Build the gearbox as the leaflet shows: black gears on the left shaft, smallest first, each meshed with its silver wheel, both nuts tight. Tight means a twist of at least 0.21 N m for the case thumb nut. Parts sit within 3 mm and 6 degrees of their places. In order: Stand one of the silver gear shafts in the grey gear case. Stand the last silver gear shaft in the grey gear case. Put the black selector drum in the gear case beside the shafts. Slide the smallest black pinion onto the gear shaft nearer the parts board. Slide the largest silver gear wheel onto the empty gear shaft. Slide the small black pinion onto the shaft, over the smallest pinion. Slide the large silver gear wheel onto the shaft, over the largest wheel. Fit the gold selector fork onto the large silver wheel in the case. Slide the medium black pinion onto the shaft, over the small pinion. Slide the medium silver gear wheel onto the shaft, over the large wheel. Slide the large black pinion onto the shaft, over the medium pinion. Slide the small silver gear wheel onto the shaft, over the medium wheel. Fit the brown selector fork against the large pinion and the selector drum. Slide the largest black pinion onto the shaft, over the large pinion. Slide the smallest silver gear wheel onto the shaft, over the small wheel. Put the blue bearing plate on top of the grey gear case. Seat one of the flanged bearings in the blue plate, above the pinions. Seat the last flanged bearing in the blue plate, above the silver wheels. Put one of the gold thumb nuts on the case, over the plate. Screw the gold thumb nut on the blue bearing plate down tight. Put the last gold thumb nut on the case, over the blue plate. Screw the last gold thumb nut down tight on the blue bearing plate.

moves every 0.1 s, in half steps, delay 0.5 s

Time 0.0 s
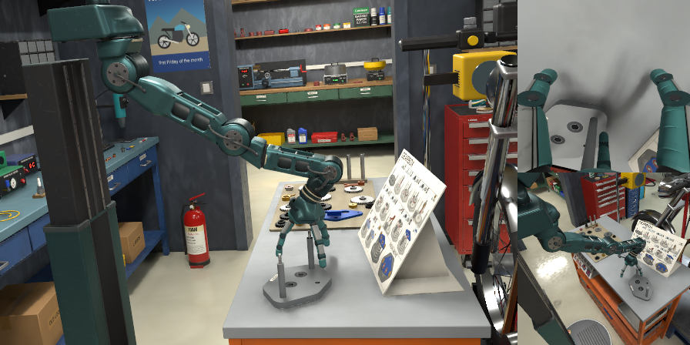C513 R522643611500600500598500481148t500416653i573542653m427542653e479560617

hold
R508492496498508499500
R517478490497520498500
R525466483497530498500
R529462477498536496500
R530462475498538496500
R526466477497538498500
R523466475497538498500
R520468475497538498500
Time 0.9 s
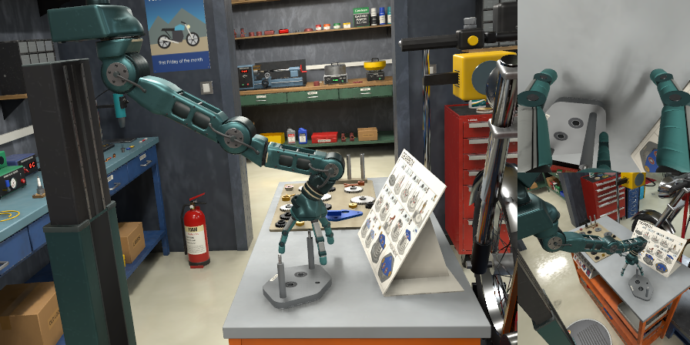C513 R525640609501600498596498472148t500416653i573542653m427542653e480559616

R518468471497538498500
R518468469498536496500
R516470467498536496500t500506500i495497500m505497500
R512472467498538499500t500512500i490494500m510494500
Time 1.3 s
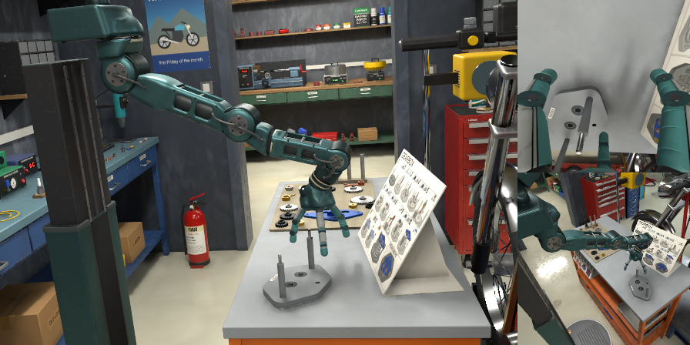C513 R531632604503600495584495446148t500416653i573542653m427542653e484550612

R511472464498538499500t500511500i490494500m510494500
R511474461498538499500t500508500i491495500m509495500
R508476461498538499500t500506500i491495500m509495500
R505474462500538497500t500505500i491495500m509495500
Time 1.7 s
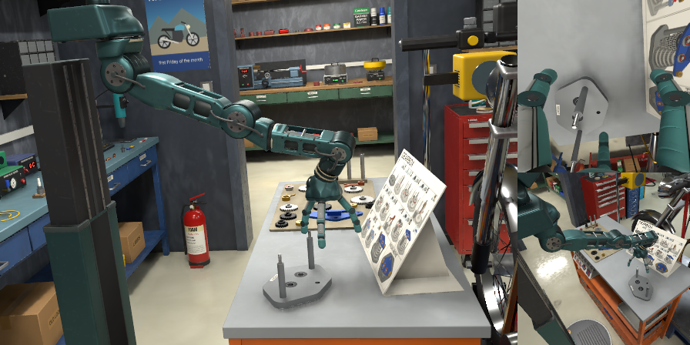C513 R535625597503600492565492425148t500416653i572542653m428542653e484547607

R504476461500536497500t500506500i491495500m509495500
R503478458500536500500t500507500i491495500m509495500
R503478455500538500500t500508500i490494500m510494500
R501478454498538499500t500508500i490494500m510494500
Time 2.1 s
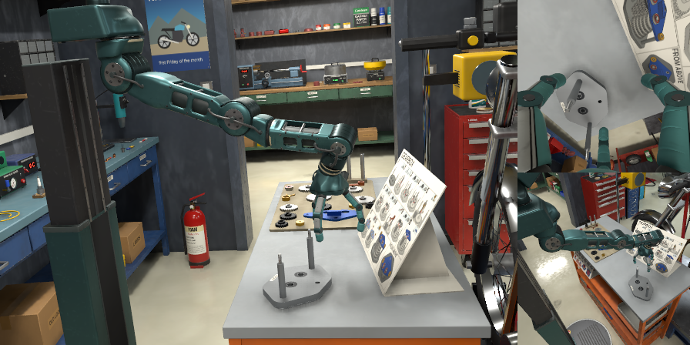C513 R537619589501600490541491409122t500430653i560535653m440535653e483545602

R498480452498538499500t500508500i490494500m510494500
R495480452498538499500t500508500i490494500m510494500
R494478451498538499500t500508500i489494500m511494500
R491480451500536500500t500510500i489494500m511494500
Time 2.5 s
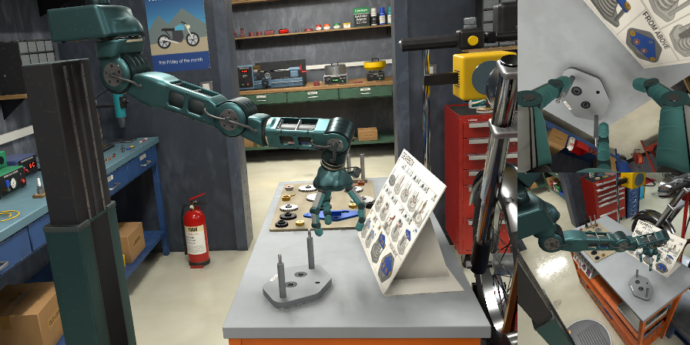C513 R538614580499600490514491401099t500438653i549528653m451528653e482544596

R491480451500536500500t500512500i495497500m505497500
R490480449498538499500t500512500i496498500m504498500
R490480449498538499500t500509499i498499499m502499499
R488480449498538499500t500506498i490494497m510494497
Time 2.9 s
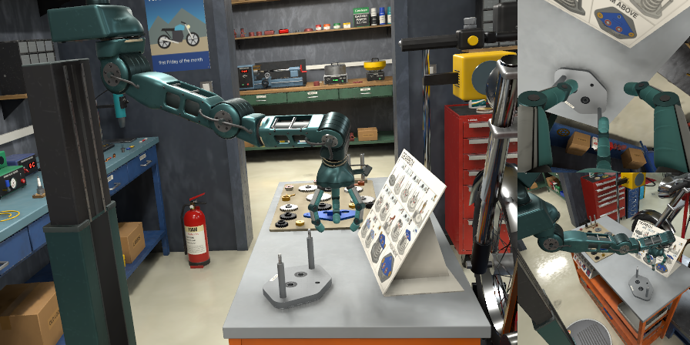C513 R537609570497599490485489402073t500448653i536521653m464521653e479544591

R486480448500538497500t500503500i499499500m501499500
R484482447500538497500t500504500i495497499m505497499
R483480445498538499500t500512497i489493495m511493495
R483478445498536499500t500501501i503502501m497502501
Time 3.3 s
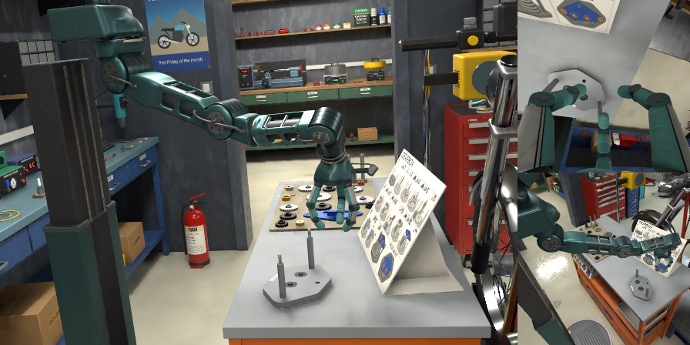C513 R535605559494599491458489410052t500463653i529516653m472516653e476543586

R482478447498536499500t500497501i507504502m493504502
R482480447498538499500
R480482449500538497500
R478482449500538497500
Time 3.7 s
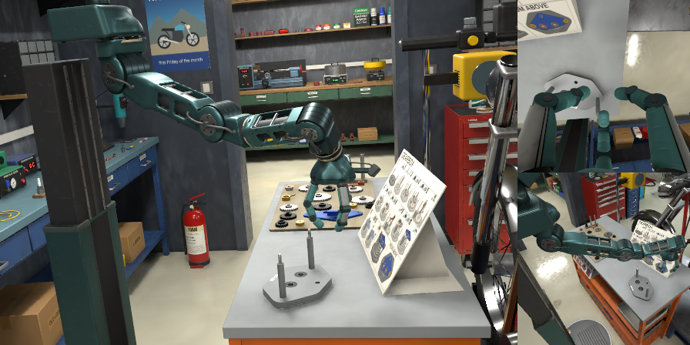C513 R531601548493599493434490426039t500469652i523513651m477513651e472544580

R476482448498538496500
R479480447498538496500
R476482448500538497500
R478480449500536497500
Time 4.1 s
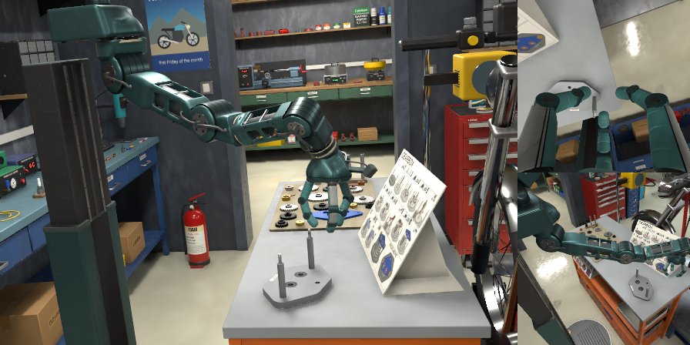C513 R527596536492600494416490447045t500469652i526515652m474515652e469542575

R476482451498536496500
R474480451498538496500
R473482453498538496500
R473482453498538496500
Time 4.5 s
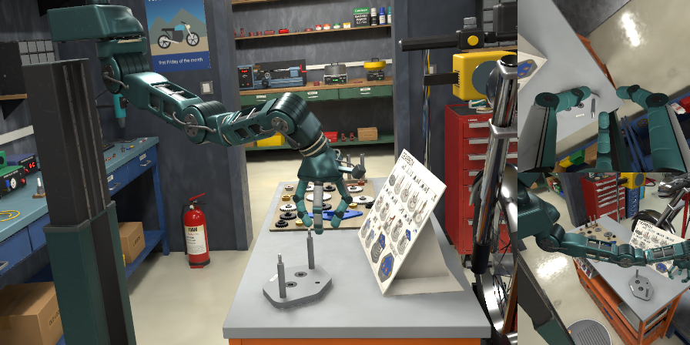C513 R522592525493600496404492473046t500468652i527516652m473516652e465542571

R473480456498538496500
R475478457498538496500
R473478456498536496500
R471478454499536494500
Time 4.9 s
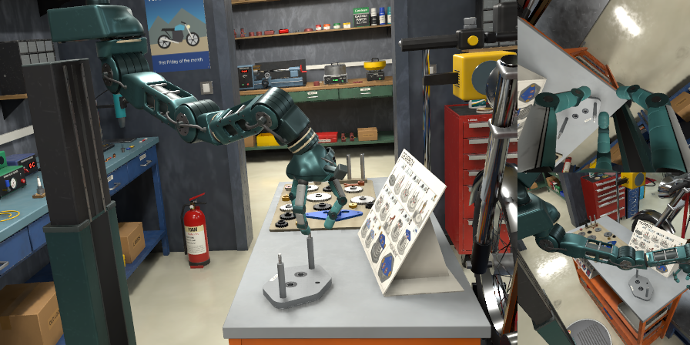C513 R517588514495600497400495501046t500468652i527516652m473516652e461540567

R470480456498538493500
R472482457496538495500
R469482458498538496500
R471480459499536494500
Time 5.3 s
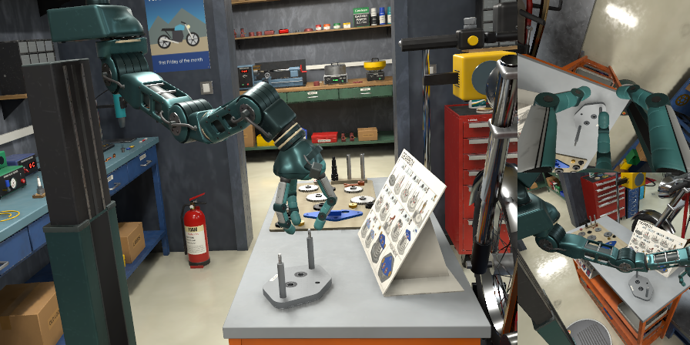C513 R511584505497600497404498529046t500468652i527516652m473516652e458539564

R473482463498534493500
R475484470498528496500
R484490481498518499500
hold
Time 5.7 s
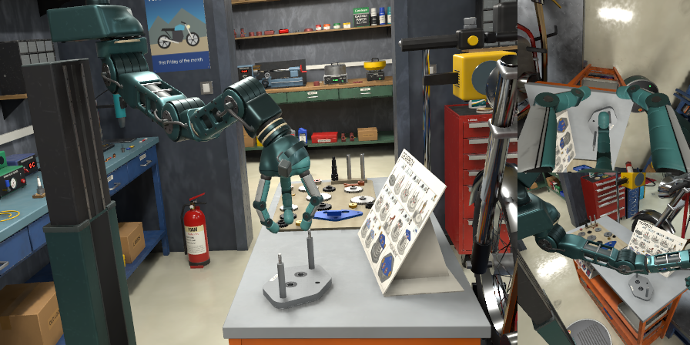C513 R505580495501600496417503555046t500468652i527516652m473516652e454538561

hold
hold
hold
hold
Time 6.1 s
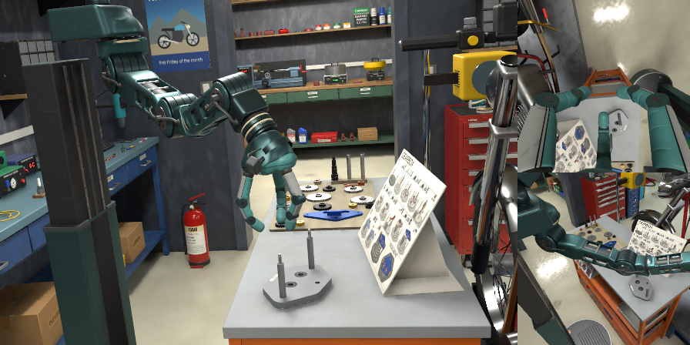C513 R499576487504600495432506573046t500468652i527516652m473516652e452535558

B500500503
B500500509
B500500516
B500500523
R503500502 B500500528
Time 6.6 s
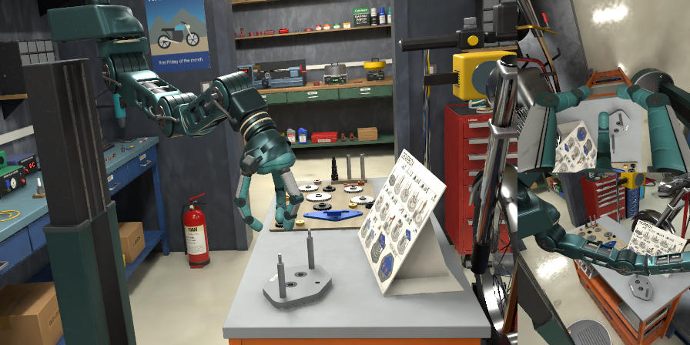C513 R499576487504600495433506574046t500468652i527516652m473516652e452535558

B500500534
B500500539
B500500545
B500500550
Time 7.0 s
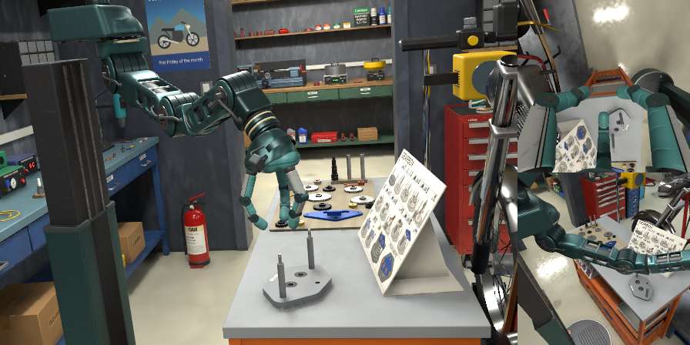C513 R502576490504600495431506572046t500468652i527516652m473516652e453535560

R500500503 B500500555
B500500559
R500500503 B500500564
B500500568
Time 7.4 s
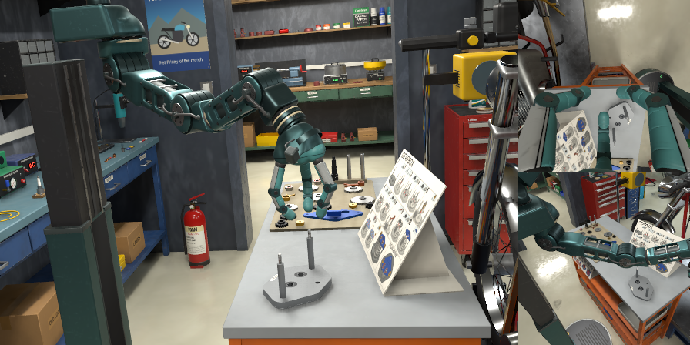C513 R516576502504600495424506565046t500468652i527516652m473516652e461535567

B500500572
R500498503 B500500574
B500500577
B500500580
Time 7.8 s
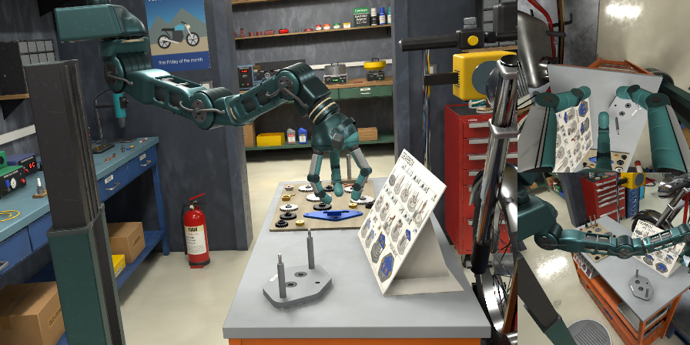C513 R535576524505600496415506552046t500468652i527516652m473516652e470535579

B500500582
R500500500 B500500584
B500500586
B500500586
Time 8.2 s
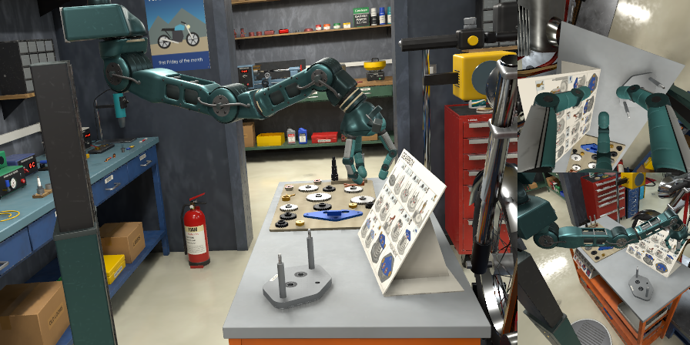C513 R555576558506600497406506533046t500468652i527516652m473516652e480535598

B500500586
B500500586
B500500586
B500500584
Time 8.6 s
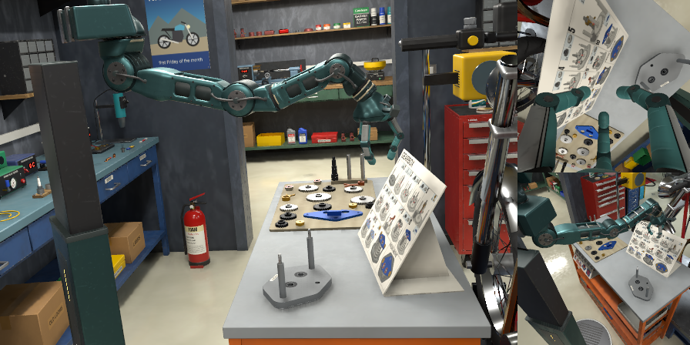C513 R569576601506600498401506508046t500468652i527516652m473516652e486535621

B500500583
B500500581
B500500579
B500500575
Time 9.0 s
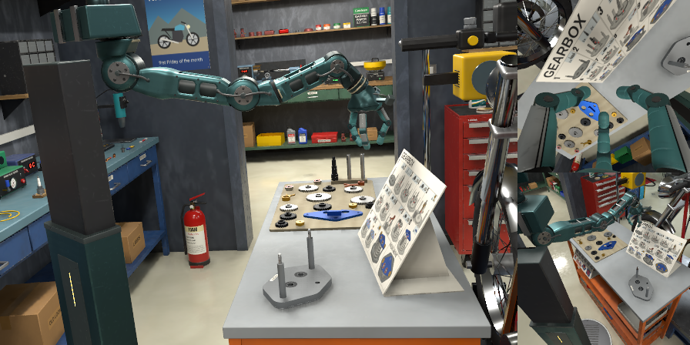C513 R571576648506600500402506483046t500468652i527516652m473516652e486535646

B500500572
B500500568
B500500565
B500500560
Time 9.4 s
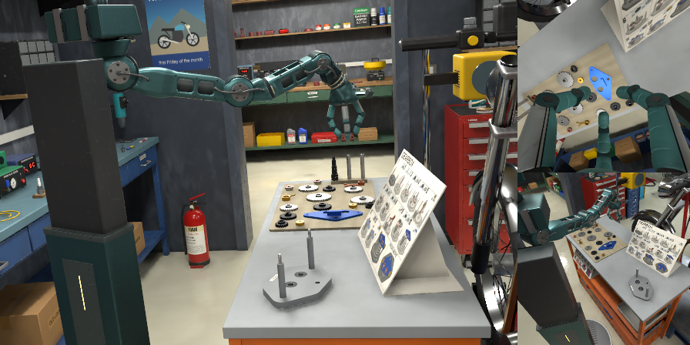C513 R561576693506600502409506459046t500468652i527516652m473516652e479535670

B500500556
R501500498 B500500551
B500500546
B500500540
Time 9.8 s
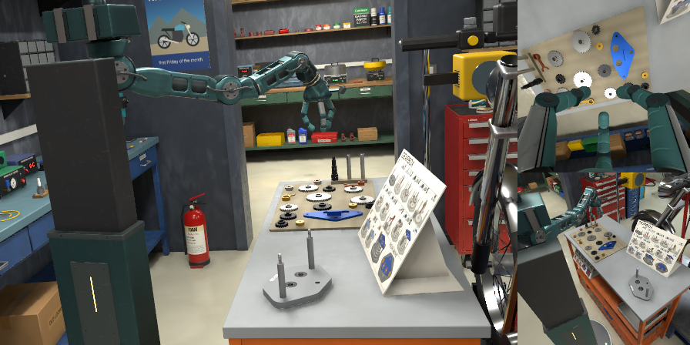C513 R544576729506600503420506440046t500468652i527516652m473516652e469535688

R501498498 B500500534
B500500529
R501500498 B500500523
B500500517
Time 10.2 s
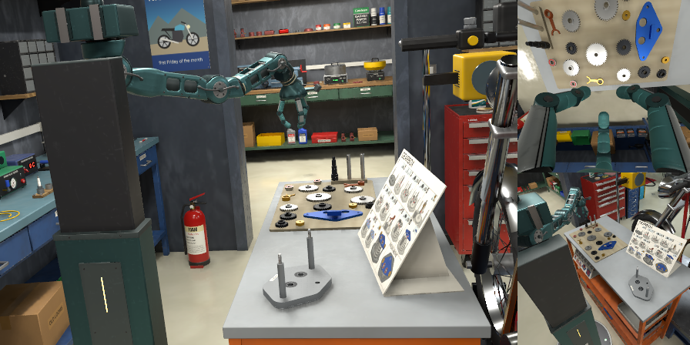C513 R525576754505600504432506427046t500468652i527516652m473516652e458535701

R502500497 B500500510
hold
B504500498
B511500494
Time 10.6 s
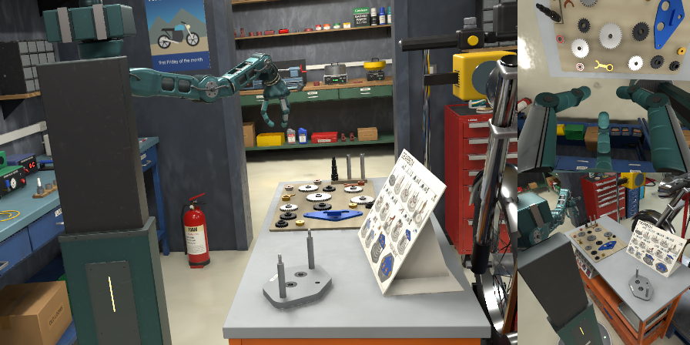C513 R512576768505600504440506420046t500468652i527516652m473516652e451535708

B520500488
R500504507500500500500 B528500483
B536499479
B544499475
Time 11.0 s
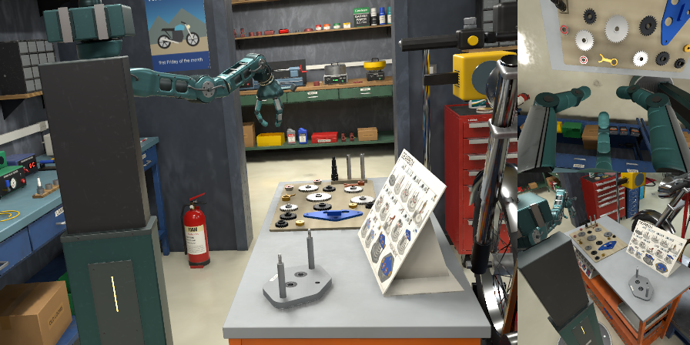C513 R507576772505600505443506418046t500468652i527516652m473516652e448535710

B551499472
B556498469
B561498464
R502502501 B565498464
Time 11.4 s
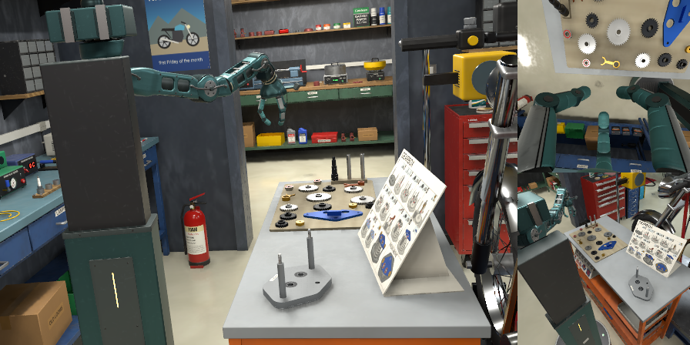C513 R511575775505600505440507420046t500468652i527516652m473516652e450535716

B568498463
B569497460
B570497460
B571497461
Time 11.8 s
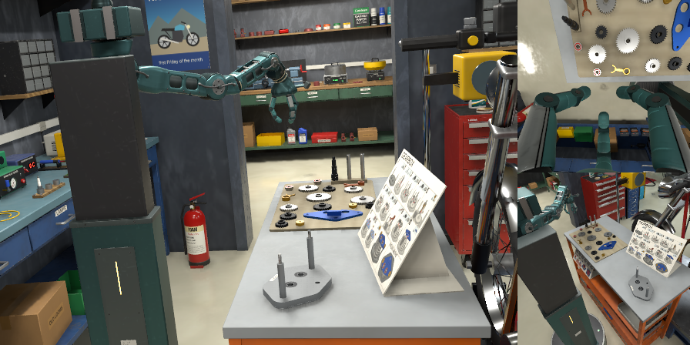C513 R523576786505600505434507425046t500468652i527516652m473516652e457535732

B569497463
B566497463
B563498466
B559498469
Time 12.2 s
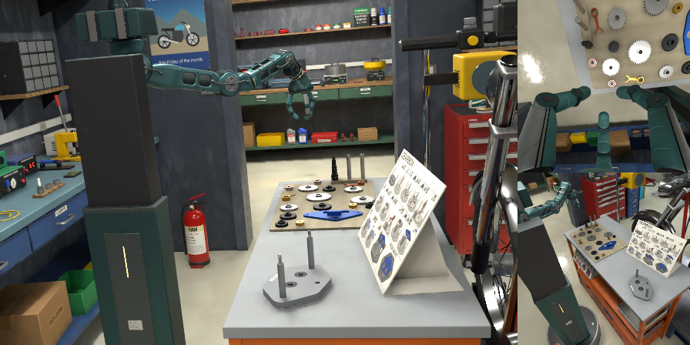C513 R541576798506600504426507433046t500468652i527516652m473516652e469535752

R500498497 B553498471
B547499474
B540499478
B532499482
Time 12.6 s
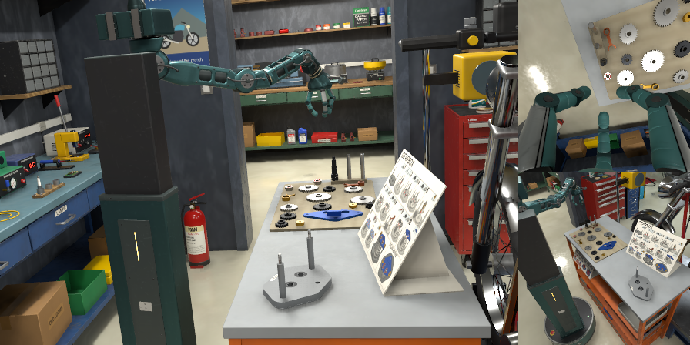C513 R560576809506600503418506443046t500468652i527516652m473516652e484535772

R497498498 B524499486
B516499492
B507500497
hold
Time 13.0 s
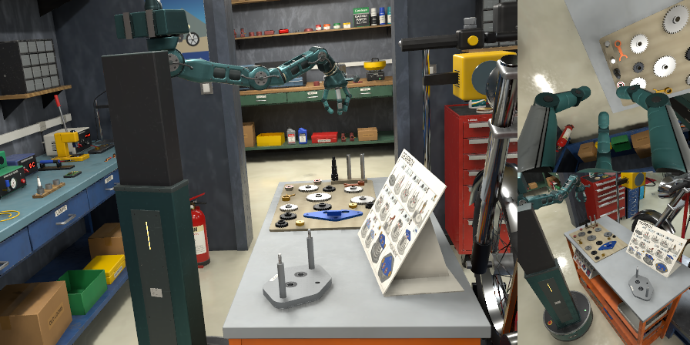C513 R576576817506600502413506450046t500468652i527516652m473516652e496535786

hold
hold
hold
hold
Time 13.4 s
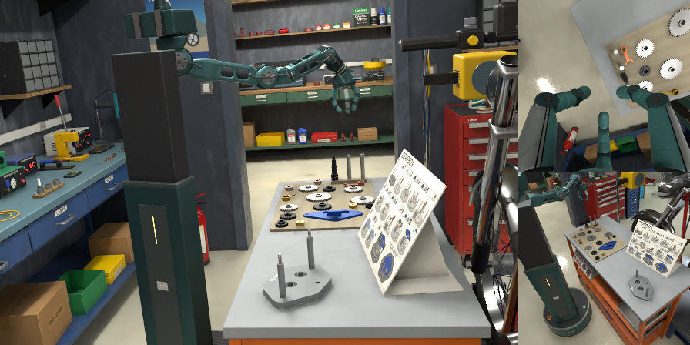C513 R584576820506600502411506454046t500468652i527516652m473516652e503535793

hold
hold
R498498499
hold
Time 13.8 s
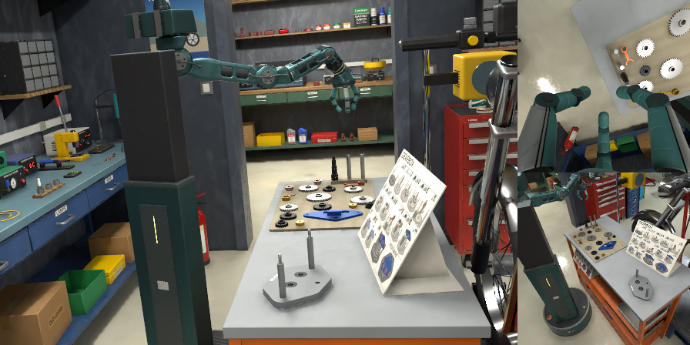C513 R584576820506600502411507454046t500468652i527516652m473516652e503535793

R500500500
R500506500
R500516500e500516500
R500528500e500530500
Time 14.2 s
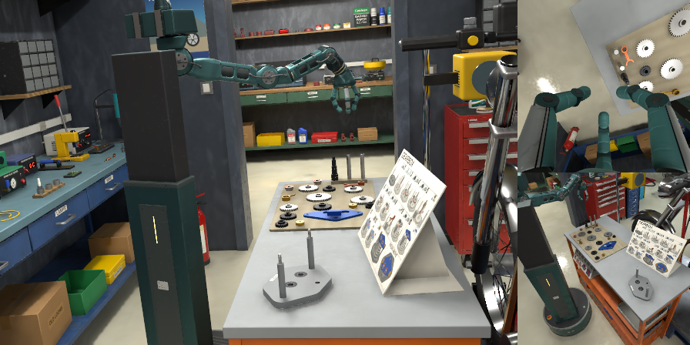C513 R584576820506600502411506454046t500468652i527516652m473516652e503535793

R500540500e500540500
R500548500e500546500
R500552500e500548500
R499550502e500546500
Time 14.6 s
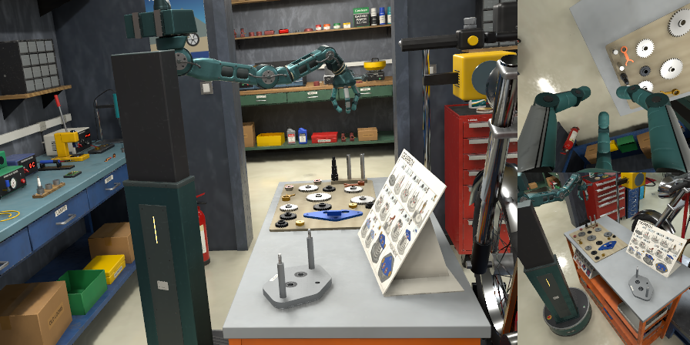C513 R584576819506600502411507454046t500468652i527516652m473516652e503535793

R499542502e500542500
R500538500e500540500
R500538500e500540500
R500540500e500540500
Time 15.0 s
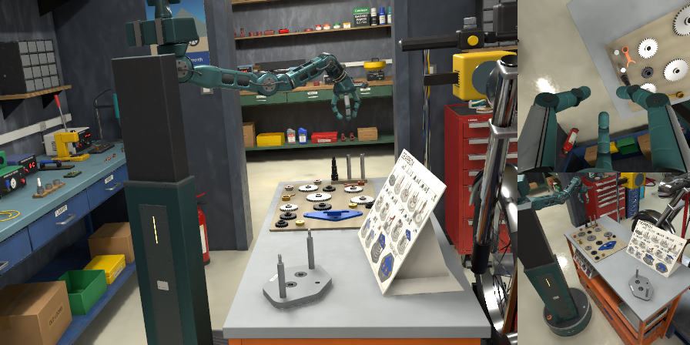C513 R584585819506600502411507454046t500468652i527516652m473516652e503543793

R500540500e500540500
R500542500e500542500
R500542500e500542500
R500540500e500542500
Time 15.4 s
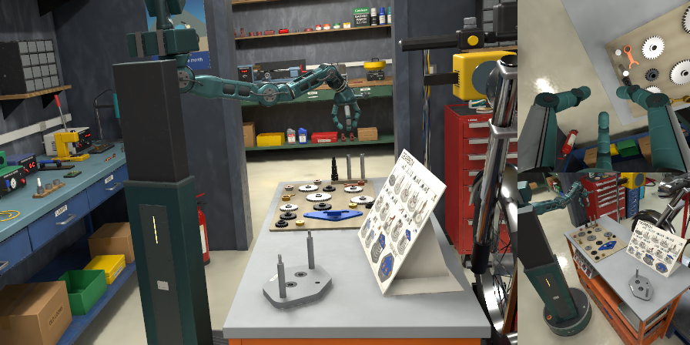C513 R584595820506600502411507454046t500468652i527516652m473516652e503553793

R500540500e500542500
R500536500e500540500
R500526500e502534501
R500512500
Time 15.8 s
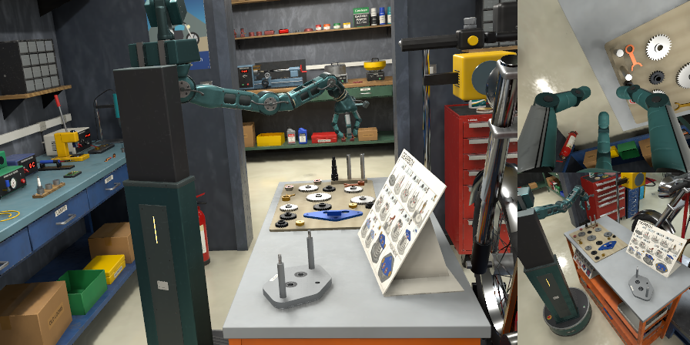C513 R584604820506600502411507454046t500468652i527516652m473516652e503562793

hold
hold
hold
hold
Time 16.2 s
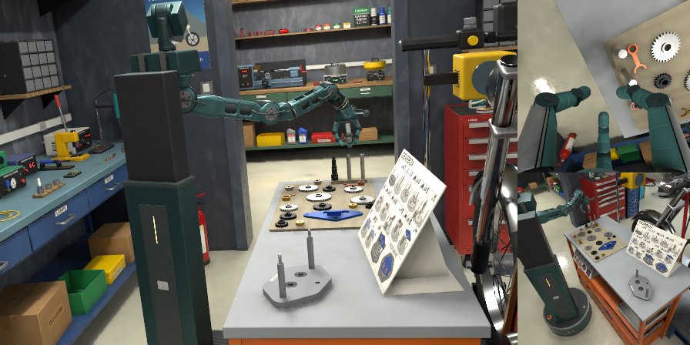C513 R584612820506600502411507454046t500468652i527516652m473516652e503571793

R510502483501500498500
R524504463501502496500
R536504444501508491500
R539506439502512487500
